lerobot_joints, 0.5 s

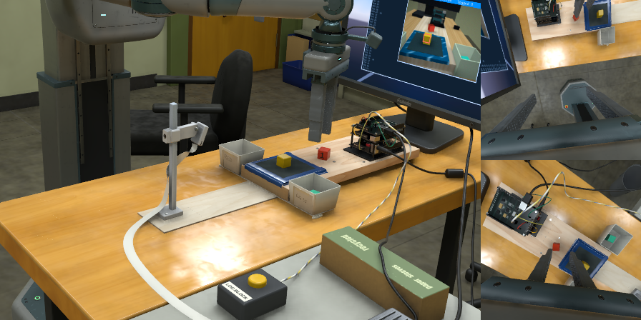R joints 89 -9 -88 37 -92 91 -158, 751 81 91, 0 0 -100, 40 -92 0, 44. L joints 103 45 -77 121 110 -104 80, 480 206 268, 0 0 -100, 0 -100 0, 128. Torso joints 758. Camera 1630 -854 544, -71 59 -38, 62 78 5
{"right_j1.pos": 89.3, "right_j2.pos": -9.1, "right_j3.pos": -87.6, "right_j4.pos": 36.8, "right_j5.pos": -92.4, "right_j6.pos": 90.8, "right_j7.pos": -157.8, "right_grip.pos": 35, "left_j1.pos": 103.5, "left_j2.pos": 44.5, "left_j3.pos": -76.8, "left_j4.pos": 120.7, "left_j5.pos": 110.2, "left_j6.pos": -104.1, "left_j7.pos": 79.9, "left_grip.pos": 100, "t1.pos": 757.6}

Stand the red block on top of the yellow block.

{"right_j1.pos": 86.3, "right_j2.pos": -12.7, "right_j3.pos": -89.0, "right_j4.pos": 30.7, "right_j5.pos": -93.7, "right_j6.pos": 87.6, "right_j7.pos": -163.5, "right_grip.pos": 35, "left_j1.pos": 103.5, "left_j2.pos": 44.5, "left_j3.pos": -76.8, "left_j4.pos": 120.7, "left_j5.pos": 110.2, "left_j6.pos": -104.1, "left_j7.pos": 79.9, "left_grip.pos": 100, "t1.pos": 757.6}
